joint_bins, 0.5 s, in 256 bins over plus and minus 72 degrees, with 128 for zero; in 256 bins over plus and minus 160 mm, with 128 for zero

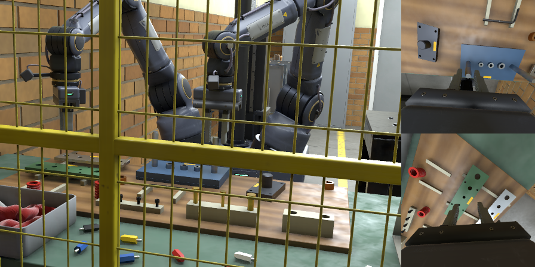R joints 1 25 -9 86 -18 66 50, 493 -320 117, 0 0 -100, -79 -61 0, 44. L joints -26 28 10 103 -23 64 49, 391 27 123, 0 0 -100, 0 -100 0, 28. Torso joints 480. Base. Camera 1566 296 376, -95 -25 -20, -26 96 4

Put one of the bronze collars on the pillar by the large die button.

111 133 131 136 126 122 152 102 132 117 128 129 130 136 120 82 128 128 128 128
